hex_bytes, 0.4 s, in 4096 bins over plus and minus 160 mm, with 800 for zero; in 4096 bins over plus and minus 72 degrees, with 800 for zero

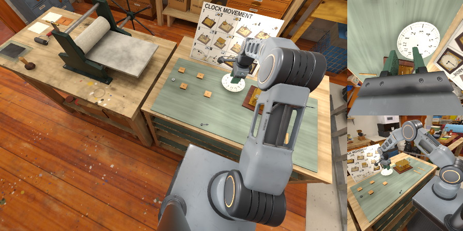R 319 621 521, 0 100 -1, 12 1 99, 34. Base. Camera 729, 0 90 44, 100 0 0

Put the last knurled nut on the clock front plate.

CDDA0C8D37FE7FD365A22800800800
